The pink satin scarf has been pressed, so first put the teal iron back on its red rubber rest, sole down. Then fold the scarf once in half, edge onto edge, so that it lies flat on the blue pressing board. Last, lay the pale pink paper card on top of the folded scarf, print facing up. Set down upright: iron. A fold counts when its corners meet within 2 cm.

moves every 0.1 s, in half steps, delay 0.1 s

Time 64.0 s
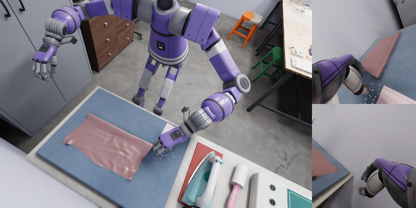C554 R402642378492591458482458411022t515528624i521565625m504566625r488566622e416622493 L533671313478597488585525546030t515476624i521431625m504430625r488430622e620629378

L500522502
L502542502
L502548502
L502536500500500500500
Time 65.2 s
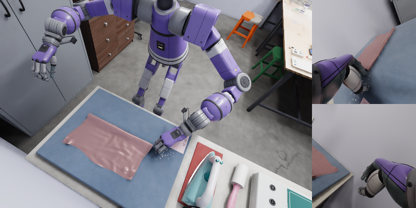C554 R402642378492591459482458411022t515528624i521565625m504566625r488566622e416621493 L537680319479597488585525547025t514471623i521431625m504430625r488430622e624630382

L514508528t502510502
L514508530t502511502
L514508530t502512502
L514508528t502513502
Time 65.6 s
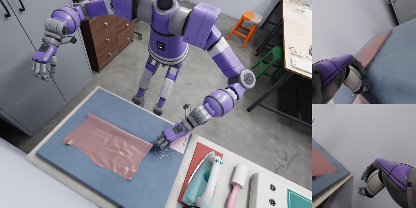C554 R402642378492591459482458411022t515528624i521565625m504566625r488566622e416621493 L539680325478597488585525547025t515471624i521431625m504430625r488430622e628626385

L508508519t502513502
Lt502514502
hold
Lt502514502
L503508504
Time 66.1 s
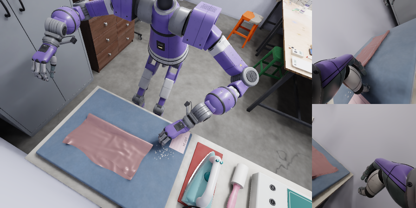C554 R402642378492591459482458411022t515528624i521565625m504566625r488566622e416621493 L541680328478597488585525547028t515474624i521431625m504430625r488430622e631624386

L502494498t502514501
L501480485
L508472460
L519474435t499494500
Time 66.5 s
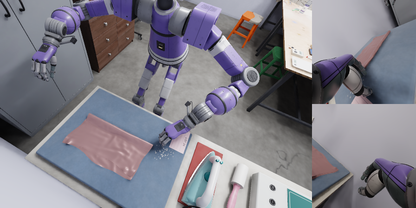C554 R402642378492591459482458411022t515528624i521565625m504566625r488566622e416622493 L541678326479597488585524547040t517486625i521431625m504430625r488430622e630623386

L527482423t498490499
L525490425t498490499
L523494442
L515496462
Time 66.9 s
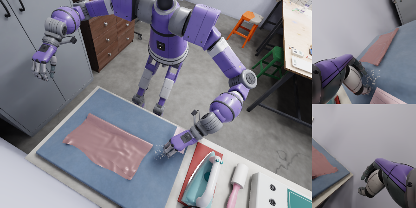C554 R402642378492591459482458411022t515528624i521565625m504566625r488566622e416621493 L546674310478597489585524547031t515477624i521431625m504430625r488430622e626625381

L508496480
hold
hold
L500502500
L502504500
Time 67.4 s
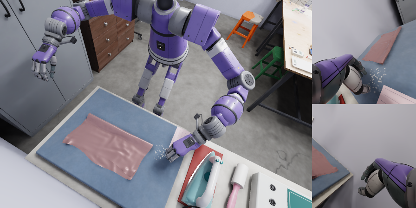C554 R402642378492591459482458411022t515528624i521565625m504566625r488566622e416621493 L547674307479597488585524547030t515476624i521431625m504430625r488430622e625625380

L503518505
L506532509
L504536509
L503530505
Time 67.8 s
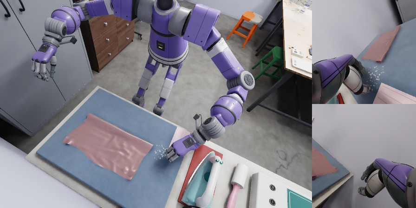C554 R402642378492591459482458411022t515528624i521565625m504566625r488566622e416621493 L548678309479597488585524547030t515476624i521431625m504430625r488430622e625627381

L504520511
L508510519
L511510524
L514508528t502505501
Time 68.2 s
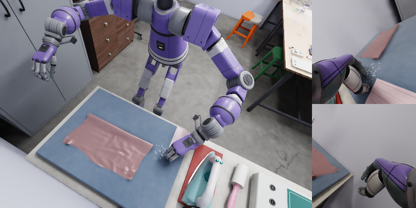C554 R402642378492591459482458411022t515528624i521565625m504566625r488566622e416621493 L549680310479597488585525547026t513471623i521431625m504430625r488430622e626627382

L514508530t502507502
L514506530t502509502
L512506528t502510502
L514508528t502511502
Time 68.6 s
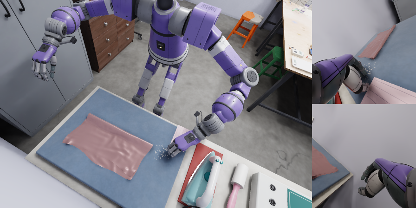C554 R402642378492591459482458411022t515528624i521565625m504566625r488566622e416621493 L552680315479597488585525547024t514470623i521431625m504430625r488430622e630623385

L514508528t502512502
L512508526t502512502
L508508519t502513502
Lt502513502
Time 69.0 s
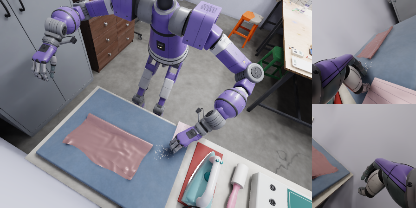C554 R402642378492591459482458411022t515528624i521565625m504566625r488566622e416621493 L554680321479597488585525547027t515472624i521431625m504430625r488430622e634617387

hold
Lt502513502
L501506504
L501490504t502513501
L503472504t502512501
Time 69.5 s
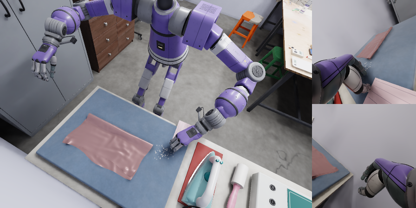C554 R402642378492591459482458411022t515528624i521565625m504566625r488566622e416621493 L554680321479597488585525547029t515475625i521431625m504430625r488430622e634617387

L510468508499502504500t501506500
L518476517496504509500t499494499
L523484524496506511500t498491499e521446512
L523486522496504511500t498492499e516448509
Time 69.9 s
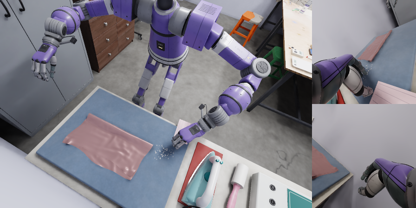C554 R402642378492591459482458411022t515528624i521565625m504566625r488566622e416621493 L557675324475596487585528545036t517482625i521431625m504430625r488430622e638607389

L521492520496504511500t499495500e513474516
L521498522496504511500e517504533
L526502525496506511500t500499500e518530547
L526502525496504511500
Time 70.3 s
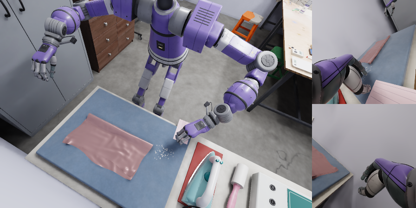C554 R402642378492591459482458411022t515528624i521565625m504566625r488566622e416621493 L560673327468594485584535542030t515476625i521431625m504430625r488430622e640604392

L523502524496504511500
L523502524496504509500
L536502533493506516500
L554502554491510524500e497576605
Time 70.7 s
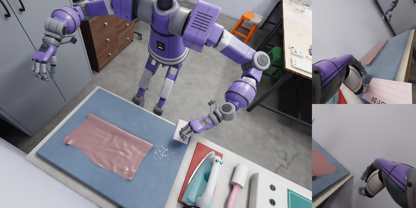C554 R402642378492591459482458411022t515528624i521565625m504566625r488566622e416621493 L565673332461590483582543538030t515476624i521431625m504430625r488430622e643613404

L567506568488512529500e487578613
L567508568486514531500e477568597
L552518554489512527500e471560567
L532532536493508518500e469554537
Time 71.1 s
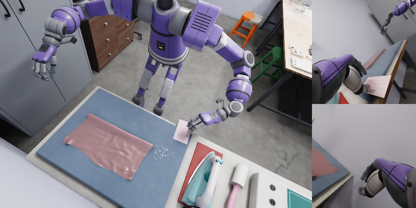C554 R402642378492591458482458411022t515528624i521565625m504566625r488566622e416621493 L577673344443580479575560527030t515476624i521431625m504430625r488430622e641628425

L516546519e470546514
L504552507
L491540498
L485526495
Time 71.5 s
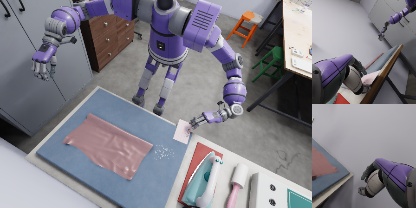C554 R402642378492591459482458411022t515528624i521565625m504566625r488566622e416621493 L581682349436574479571567523030t515476624i521431625m504430625r488430622e634639429

L480510494
L476502493
L474500491500500500500
L474500491
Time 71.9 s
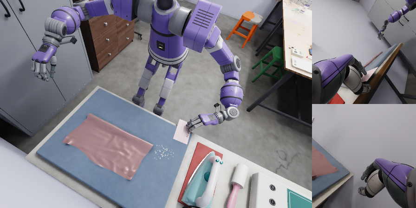C554 R402642378492591459482458411022t515528624i521565625m504566625r488566622e416621493 L577684348436574479571567523030t515476624i521431625m504430625r488430622e633640428

L480500494
hold
L498500498
Lt500499500i500501500r500501500
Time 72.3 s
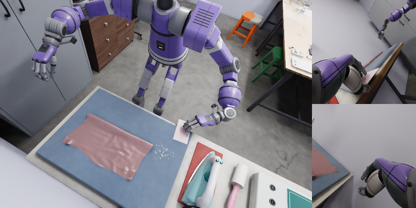C554 R402642378492591459482458411022t515528624i521565625m504566625r488566622e416621493 L573684347436574479571567523030t515476624i521431625m504430625r488430622e633641427

L500500500t500495500i500505500m500504500r500506500
hold
Lt500495500i500505500m500504500r500506500
Lt500495500i500505500m500504500r500506500
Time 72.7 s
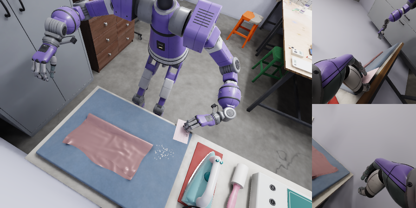C554 R402642378492591459482458411022t515528624i521565625m504566625r488566622e416621493 L573684347436574479571567523023t515472624i521435625m504433625r488435622e633641427

Li500505500m500504500r500506500
Lt500495500i500505500m500505500r500506500
Lt499500500i500501500m500505500r500506500
Lt500499499i500502499m500499500r500503500
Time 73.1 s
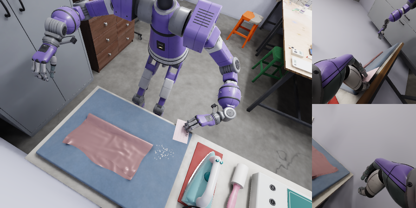C554 R402642378492591459482458411022t515528624i521565625m504566625r488566622e416621493 L573684347436574479571567523014t515468625i521440626m504438625r488442622e633641427

Lt500493498i500504498m500500499
Lt501489497i499506498m500501499r500502499
Lt501487496i499507498m500503499r500503498
hold
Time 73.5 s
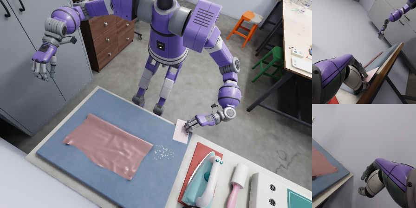C554 R402642378492591459482458411022t515528624i521565625m504566625r488566622e416621493 L573684347436574479571567522012t515467624i521441625m504439625r487443623e632641427

Lt501490497r501505498
Lr501504498
hold
hold
hold
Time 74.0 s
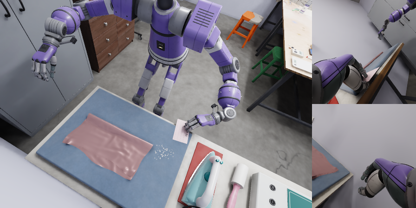C554 R402642378492591459482458411022t515528624i521565625m504566625r488566622e416621493 L573684347436574479570568522010t515466624i521442625m504439625r488443622e632641427

Lr500502499
hold
hold
L496490499
L493480497
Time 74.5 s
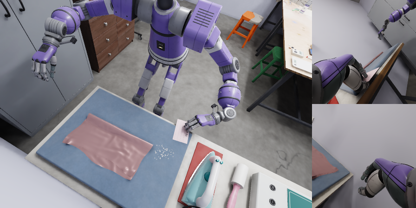C554 R402642378492591459482458411022t515528624i521565625m504566625r488566622e416621493 L573684347436574479570568522010t515466624i521442625m504439625r487443621e632641427

L491474498
L491472498e513482495
L491470496t500495499
L489468494t499498500
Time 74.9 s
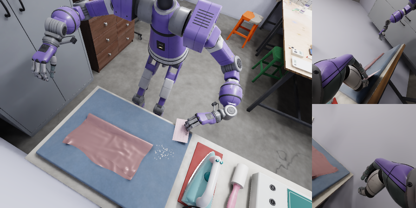C554 R402642378492591459482458411022t515528624i521565625m504566625r488566622e416621493 L571678346436574479571567522003t516461622i521444624m504441624r487444621e634639427

L485464495t499500500i500502499m500499500
L480458494t500499500
L478456492t500501500i500501500r500499501
L476456491i500499501m500500501e513480485
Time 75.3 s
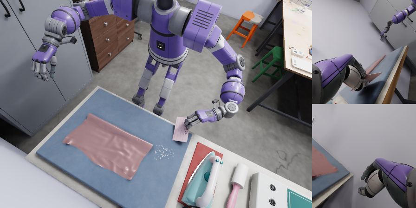C554 R402642378492591459482458411022t515528624i521565625m504566625r488566622e416621493 L568670345436574479571567523002t515461623i520446624m504440624r487445621e636636426

L473452489e514478481
L470450486t501500500r500501500e514478477
L473456487t501499500e509480476
L477464488t500500502i501502501m500504500r500505500e506486480
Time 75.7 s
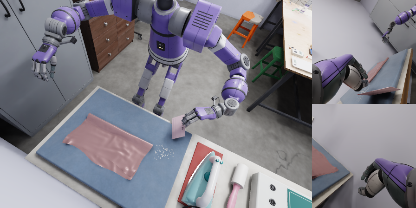C554 R402642378492591459482458411022t515528624i521565625m504566625r488566622e416622493 L562661343437575480571567523004t515462623i520445625m504440625r487444622e639632422

L489480494m500505500
Lt500498501i500504500m500505500
Lt500495500m500505500
L500500500t500498500i500501500m501500500
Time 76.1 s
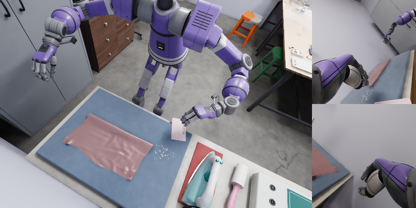C554 R402642378492591459482458411022t515528624i521565625m504566625r488566622e416622493 L560657342436574479571567523000t515460625i521448626m504447625r487449622e640630420

Lt500494498i500504499m500501499
Lt501490497i499507498m500502499
Lt501488496i499508497m500503499
L508508509497496505500t501495498i500503499m500499500r500496500
L517518521494494511500t501508500i500492500m500490501r500488501
L530530535492490520500t501517500i500485500m500484501r500485500
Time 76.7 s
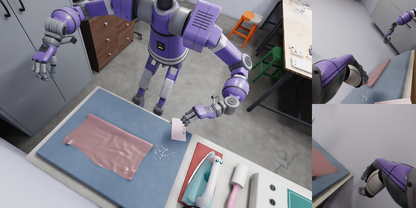C554 R402642378492591459482458411022t515528624i521565625m504566625r488566622e416621493 L561658342436574478570568523000t514457624i521448626m504448624r487448622e639631421

L538540545489486527500t500518501i500485501m500486501r500490499
L543548550488482529500i500489500m500492500r500492499e437564601
L544550554486482531500t500505500e429556590
L543548550486482531500e416558575
